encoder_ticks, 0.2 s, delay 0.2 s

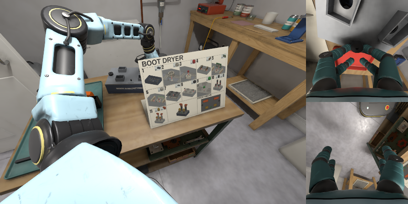R joints -11 131 25 119 -49 79 129, 381 -260 184, 0 0 -100, 0 100 0, 112, tips 19 -66 131, 19 66 131, -19 66 131, -19 -66 131. L joints -42 126 25 77 -53 62 70, 557 438 96, 24 -9 -97, 36 93 0, 23, tips 18 20 130, 19 -20 130, -19 -14 128, -19 14 128. Torso joints 573. Base. Head 42 48. Camera 111 53 472, 49 45 -74, 67 -74 0
1927,3543,2338,3407,1487,2947,3515,112,19,-66,131,19,66,131,-19,66,131,-19,-66,131,1570,3483,2327,2920,1445,2749,2843,23,18,20,130,19,-20,130,-19,-14,128,-19,14,128,573,0,0,2048,2527,2595

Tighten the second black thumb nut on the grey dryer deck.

1927,3543,2338,3407,1487,2947,3515,112,19,-66,131,19,66,131,-19,66,131,-19,-66,131,1570,3483,2328,2917,1446,2750,2840,31,18,24,132,19,-23,131,-19,-13,131,-19,14,131,573,0,0,2048,2526,2595
